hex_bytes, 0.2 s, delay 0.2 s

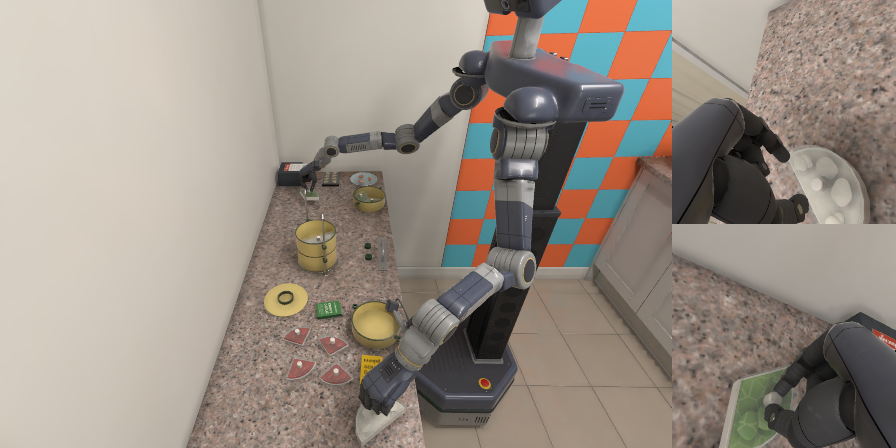R -144 794 1381, 1 100 0, -93 1 37, 1, tips 16 36 124, 16 58 124, 7 45 62, -10 43 56, -22 42 51. L 70 771 409, 0 100 0, 88 0 48, 19, tips 15 -23 124, 15 -71 125, 6 -43 74, -10 -40 66, -21 -39 60. Base. Camera 872, -2 58 81, 100 3 0

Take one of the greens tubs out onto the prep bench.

8007F8895800800800FFF800800800800800800800800800800800800800800800800800800800800800CCF800800800800800800800800800800800800800800800800800800
